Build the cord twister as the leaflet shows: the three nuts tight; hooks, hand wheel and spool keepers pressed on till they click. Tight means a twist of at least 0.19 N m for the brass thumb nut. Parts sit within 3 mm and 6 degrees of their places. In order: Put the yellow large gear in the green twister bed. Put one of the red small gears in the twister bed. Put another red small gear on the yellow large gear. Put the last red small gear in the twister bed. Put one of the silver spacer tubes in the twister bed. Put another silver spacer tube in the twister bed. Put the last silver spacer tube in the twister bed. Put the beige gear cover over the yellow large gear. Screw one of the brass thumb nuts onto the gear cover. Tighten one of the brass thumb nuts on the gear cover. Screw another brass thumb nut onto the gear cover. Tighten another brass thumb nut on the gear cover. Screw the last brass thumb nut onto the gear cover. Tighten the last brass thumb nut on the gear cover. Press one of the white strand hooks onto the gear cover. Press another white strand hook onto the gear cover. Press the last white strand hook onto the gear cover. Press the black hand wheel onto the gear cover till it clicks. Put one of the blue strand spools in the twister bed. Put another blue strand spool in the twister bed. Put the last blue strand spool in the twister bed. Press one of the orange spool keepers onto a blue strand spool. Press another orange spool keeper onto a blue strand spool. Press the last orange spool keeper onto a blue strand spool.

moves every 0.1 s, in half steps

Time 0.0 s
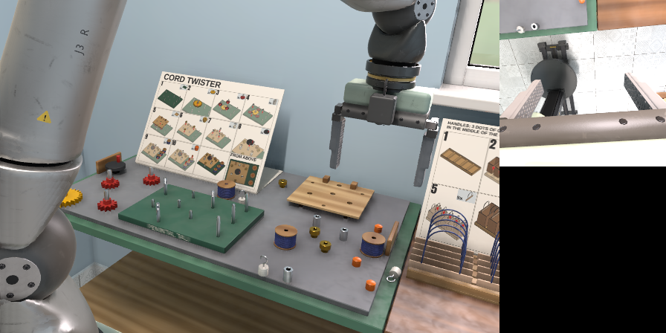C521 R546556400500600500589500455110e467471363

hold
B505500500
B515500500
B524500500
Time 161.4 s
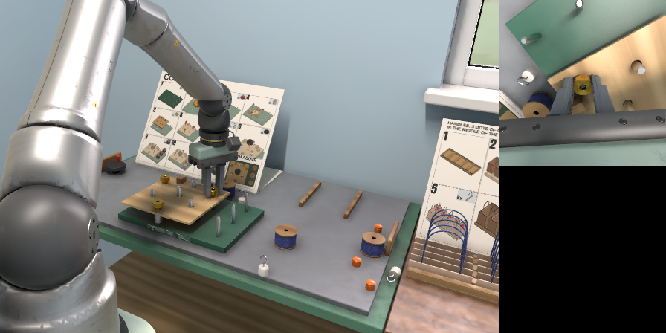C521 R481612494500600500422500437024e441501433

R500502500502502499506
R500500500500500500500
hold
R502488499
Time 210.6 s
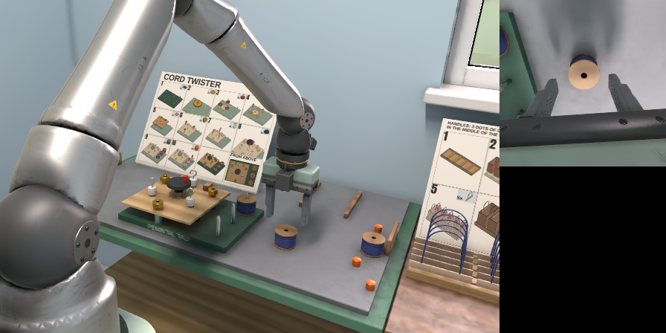C521 R523612464500600500589500455068e465496425

R502502499
hold
hold
R500516500
R500534500
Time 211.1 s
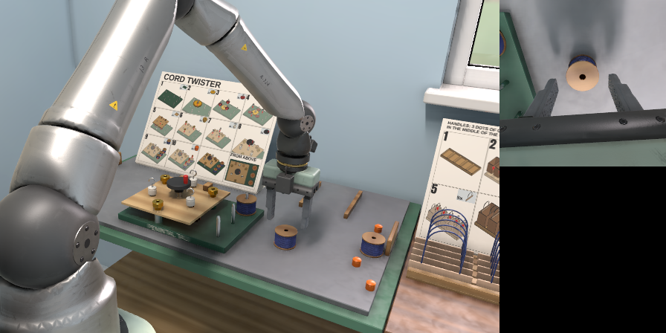C521 R523613463500600500589500455068e466497425

R500540500
R500538500
R500532500
R500522500
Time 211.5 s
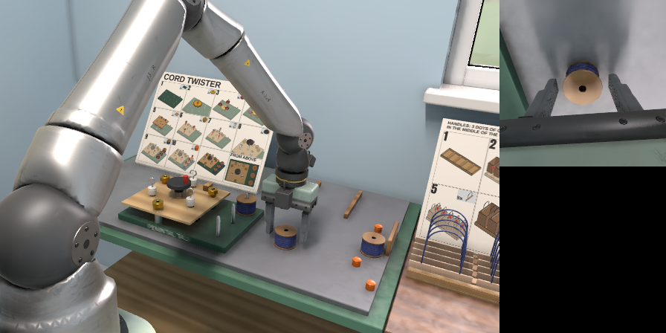C521 R523622463500600500589500455068e468501428

R500510500
hold
R500500500
R500500500500500500460
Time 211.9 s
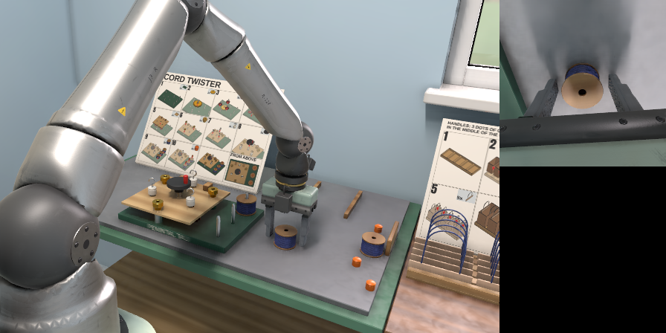C521 R523623463500600500589500455068e469501429

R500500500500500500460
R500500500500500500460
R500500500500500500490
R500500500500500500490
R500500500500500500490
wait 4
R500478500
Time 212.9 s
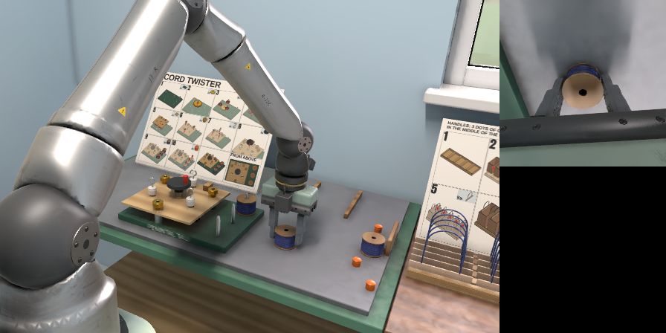C521 R523623463500600500589500455049e469501429

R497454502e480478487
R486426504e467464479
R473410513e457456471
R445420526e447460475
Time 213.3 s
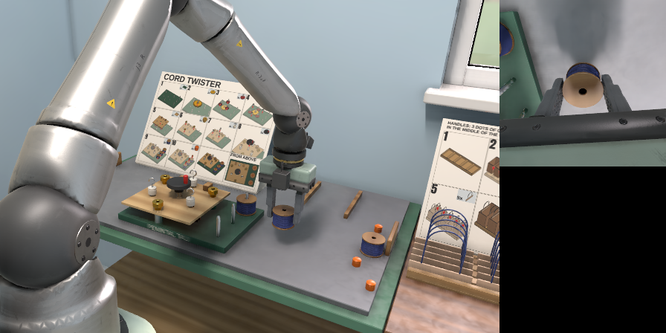C521 R520608465500600500589500455050e462494424

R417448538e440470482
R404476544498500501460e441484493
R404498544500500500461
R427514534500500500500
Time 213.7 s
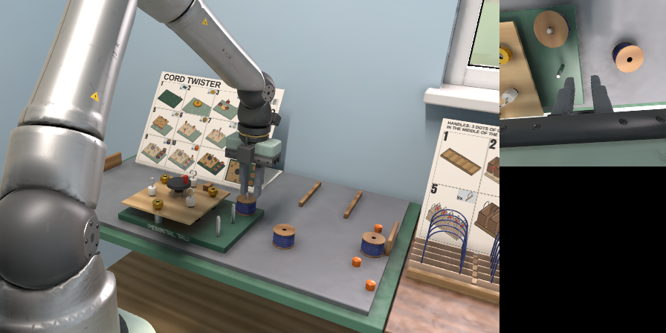C521 R500601474500600500589500455006e449489421

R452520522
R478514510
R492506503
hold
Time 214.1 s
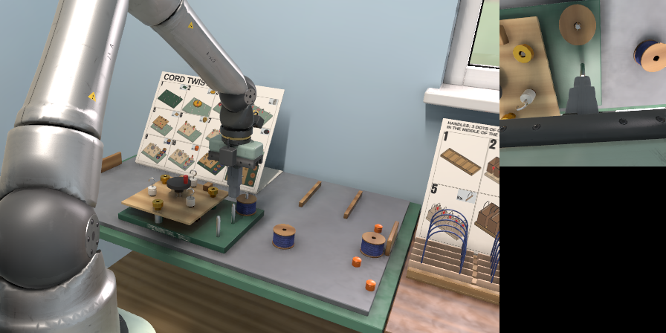C521 R494604476500600500589500455000e446490423

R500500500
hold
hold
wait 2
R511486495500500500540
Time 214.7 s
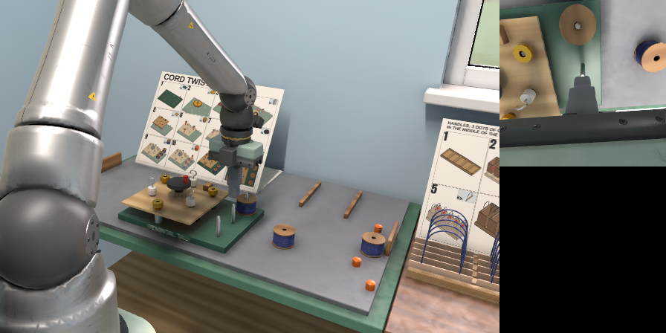C521 R494604476500600500589500455000e446490423

R527474487500500500540
R552476478500500500540
R573486469500500500529
R585498461
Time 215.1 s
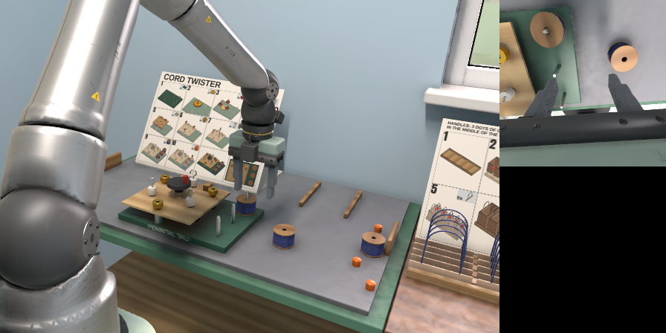C521 R507599471500600500589500455068e452489420

R585510461
R573534469
R556554475
R532554484
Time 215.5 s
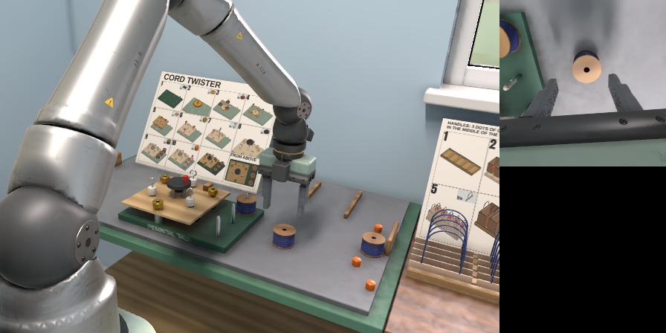C521 R522608464500600500589500455068e463493422

R513540494e512522518
R502520499
R500506500
hold
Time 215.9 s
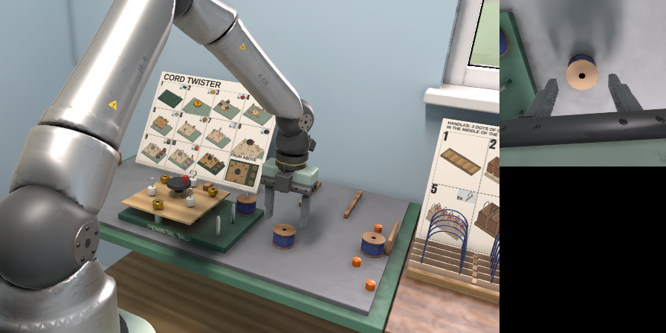C521 R523612464500600500589500455068e464496425

hold
R498516501
R498534501
R500542500
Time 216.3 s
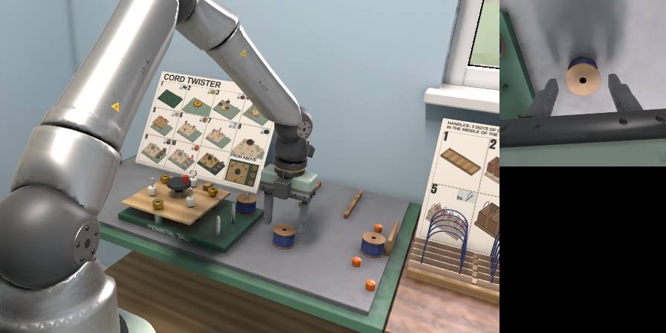C521 R522617464500600500589500455068e465498426

R500538500
R500532500
R501522502
R500510500
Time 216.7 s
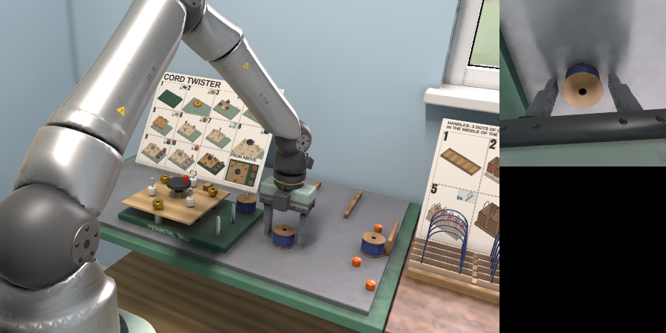C521 R523623464500600500589500455068e468501429

hold
hold
R501500502500500500460
R500500500500500500460
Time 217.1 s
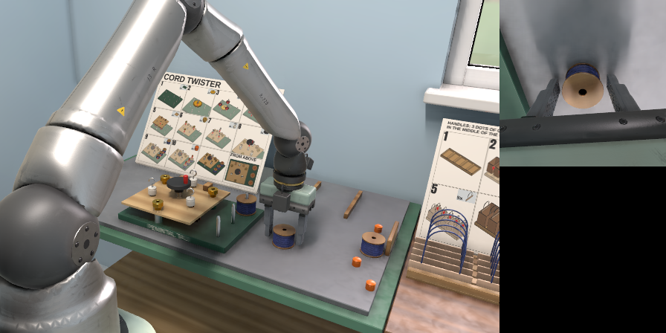C521 R523623464500600500589500455049e468501429

R500500500500500500460
R500500500500500500490
R500500500500500500490
R500500500500500500490
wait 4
R498480501
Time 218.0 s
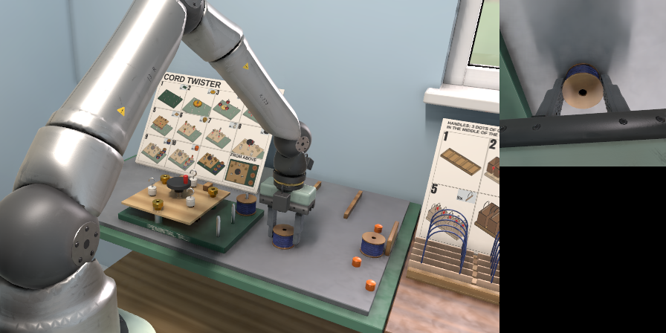C521 R522623464500600500589500455047e468501429

R497456502
R489428505
R476410511
R448420522e444460477
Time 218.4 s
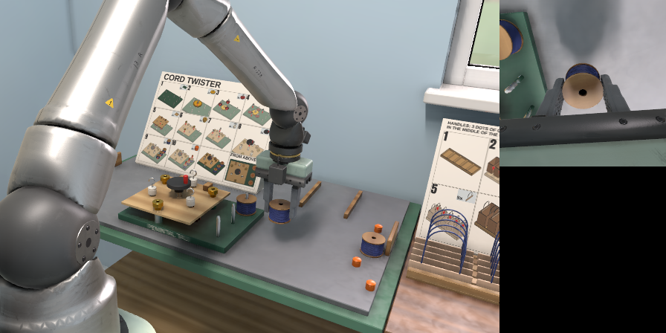C521 R518606466500600501589500455047e462493423

R422446534
R404476544
R406498543
R427514534
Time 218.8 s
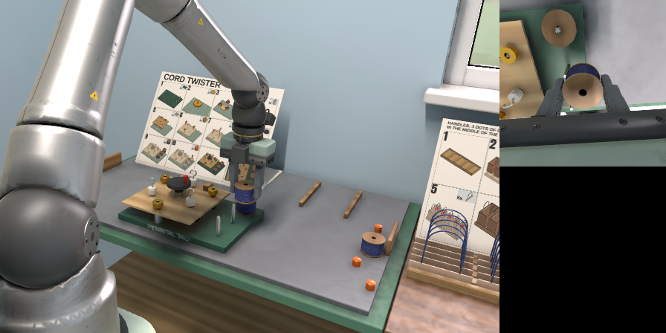C521 R498602475500600500589500455047e449489421

R452520522500500500500
R478514510
hold
hold
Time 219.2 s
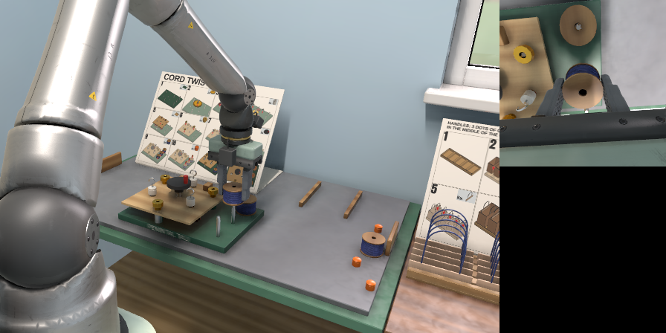C521 R494604477500600500589500455047e446490423

hold
hold
R500504500
R500510500
R500514500
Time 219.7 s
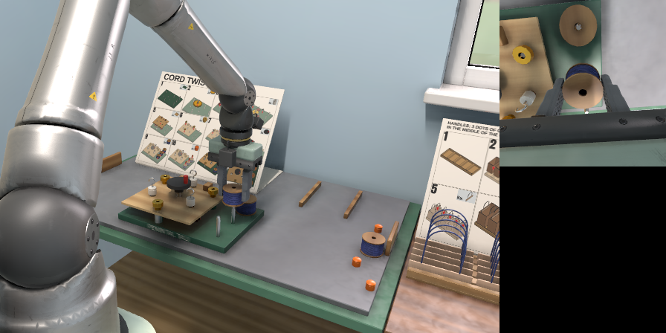C521 R494605477500600500589500455047e447491423

R500516500
R500524500
R500532500
R500540500
